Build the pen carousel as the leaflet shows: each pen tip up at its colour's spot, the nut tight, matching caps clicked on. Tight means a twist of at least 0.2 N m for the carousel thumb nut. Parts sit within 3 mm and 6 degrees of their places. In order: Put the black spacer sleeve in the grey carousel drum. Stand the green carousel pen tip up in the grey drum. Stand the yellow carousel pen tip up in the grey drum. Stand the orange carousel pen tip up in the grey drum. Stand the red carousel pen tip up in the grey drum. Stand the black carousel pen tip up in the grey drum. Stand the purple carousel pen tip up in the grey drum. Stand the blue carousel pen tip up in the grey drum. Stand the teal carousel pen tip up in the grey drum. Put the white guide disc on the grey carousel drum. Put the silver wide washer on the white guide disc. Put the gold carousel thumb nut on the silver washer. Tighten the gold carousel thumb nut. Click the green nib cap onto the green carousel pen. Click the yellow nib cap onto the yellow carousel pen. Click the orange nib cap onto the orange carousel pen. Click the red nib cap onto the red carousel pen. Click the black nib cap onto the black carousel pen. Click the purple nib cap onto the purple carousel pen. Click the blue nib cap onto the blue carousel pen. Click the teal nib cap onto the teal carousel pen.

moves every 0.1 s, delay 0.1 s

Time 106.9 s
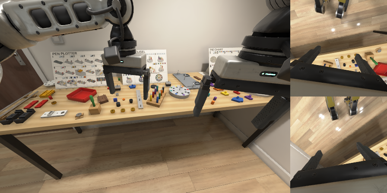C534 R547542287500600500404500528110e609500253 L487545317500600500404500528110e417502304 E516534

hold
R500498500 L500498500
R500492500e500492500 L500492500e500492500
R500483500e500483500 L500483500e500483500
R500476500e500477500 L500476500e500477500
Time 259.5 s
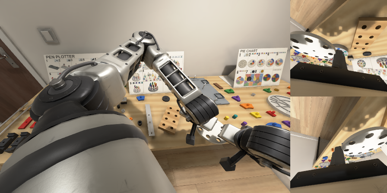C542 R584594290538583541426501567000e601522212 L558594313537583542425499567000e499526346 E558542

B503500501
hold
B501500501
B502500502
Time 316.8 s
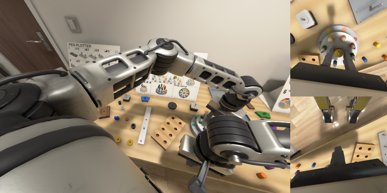C545 R539599267500600500410500543000e603523241 L581604308500600500566500425033e512530320 E540545

L500500500500447500500
L500500500500446500500
L500500500500446500500
L500500500500446500500
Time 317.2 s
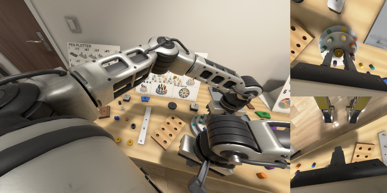C545 R539599267500600500410500543000e603523241 L581604308500600500600500494033e512529320 E540545

L500500500500447500500
L500500500500447500500
L500500500500458500500
L500500500500479500500
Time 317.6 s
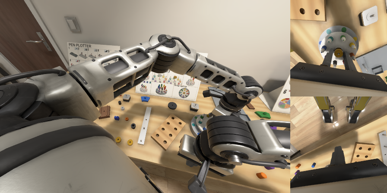C545 R539599267500600500410500543000e603523241 L581604308500600500576500565033e513528319 E540545

L500500500500494500500
hold
hold
L500500500500501500467
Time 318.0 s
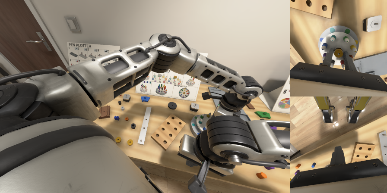C545 R539599267500600500410500543000e603523241 L581604308500600500569500573033e513527319 E540545

hold
hold
hold
L500500500500511500500
L500500500500532500500
